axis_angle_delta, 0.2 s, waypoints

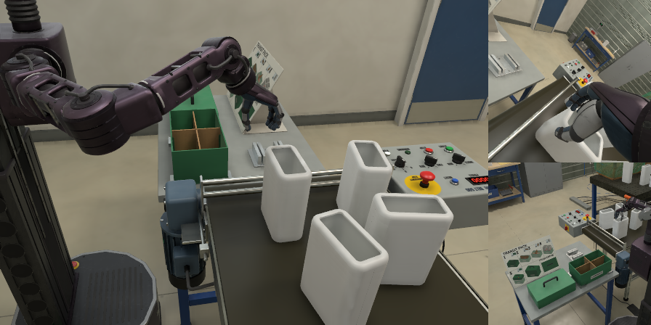R 554 -282 238, 1 2 -100, 99 16 1, 40, tips 12 13 105, 17 66 105, 4 66 105, -11 66 102, -23 68 92. Base. Camera 325 -1007 621, 22 81 -54, 97 -24 3

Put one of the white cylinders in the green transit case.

position: 1.5 -6.4 -1.1; rotation: -0.12 0.03 -0.99 10.6; gripper: 4.0; thumb: 0.0 -0.1 0.0; index: 0.0 0.0 0.0; middle: 0.0 0.0 0.0; ring: 0.0 0.0 0.0; little: 0.0 0.0 0.0
base: 0.0 0.0 0.0
